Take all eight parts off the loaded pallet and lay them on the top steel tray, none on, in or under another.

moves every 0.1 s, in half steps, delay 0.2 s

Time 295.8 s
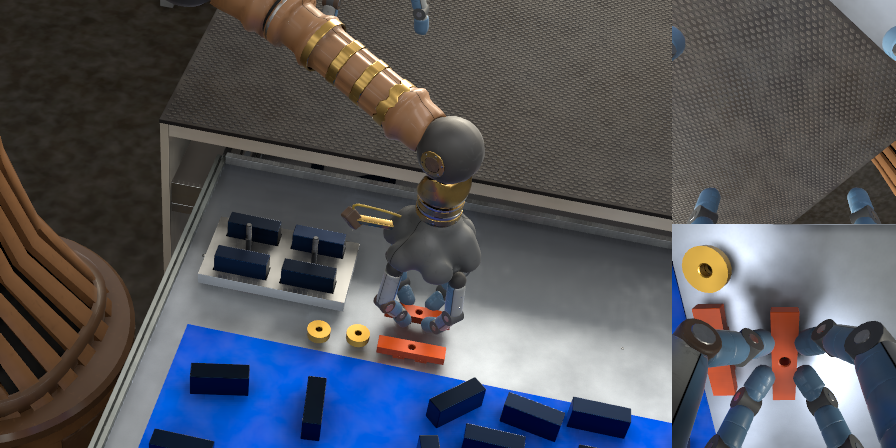C542 R549780513500600500582500557030t500475678i525501678m501525678r476499678e462684569 L520718606500600500468500405196t500610679i610500679m500390679r390500679e495619703

R496502500
R494502501
R494500501
R496500500
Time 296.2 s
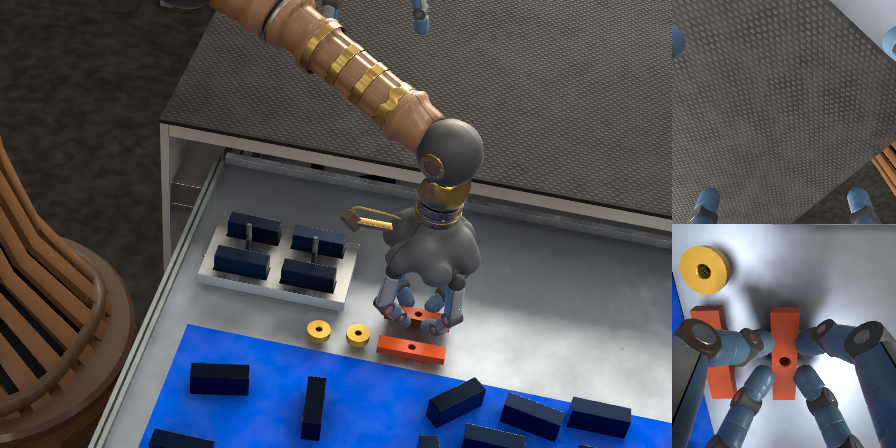C542 R549781513500600500582500557030t500475678i525501678m501525678r476499678e462685568 L520718606500600500468500405196t500610679i610500679m500390679r390500679e495619703

R496502500
R494496501
hold
hold
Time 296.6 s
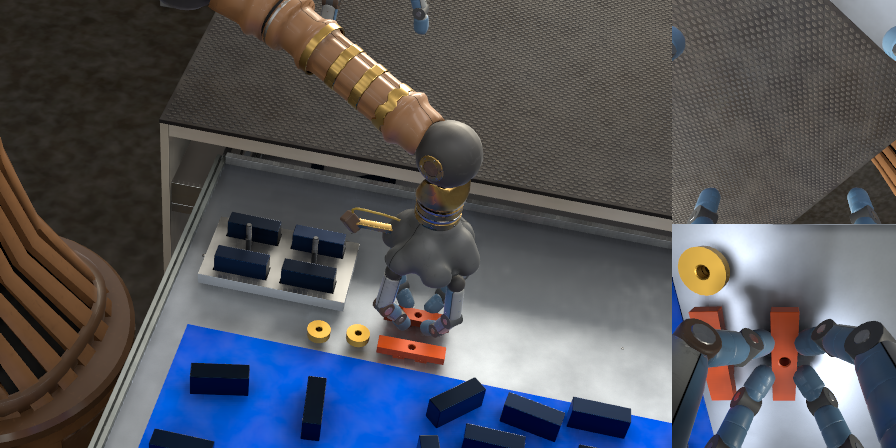C542 R549782513500600500582500557030t500475678i525501678m501524678r476499678e462685568 L520718606500600500468500405196t500610679i610500679m500390679r390500679e495619703

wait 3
R496498500t501508495i489493494m493489494r510507495
Rt500504498i495497498m497495498r504503498
Rt500499500i501500500m500501500r499500500
Rt500499500i501500500
